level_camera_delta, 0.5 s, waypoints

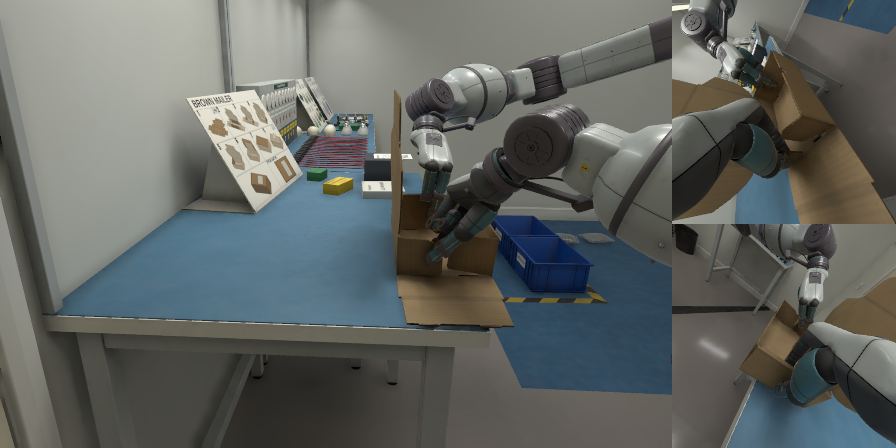R 198 285 921, -10 99 -9, -9 -10 -99, 5, tips 21 43 153, 24 79 155, 9 56 78. L 161 285 690, -53 85 -2, 5 1 -100, 0, tips 20 -50 152, 25 -66 154, 9 -56 78. Base. Camera 332, 0 32 95, 100 0 0

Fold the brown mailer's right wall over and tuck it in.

R500497500500500500496t500504499i500497499m499498514 L500502500500500500501t505474489i505525489m500500500
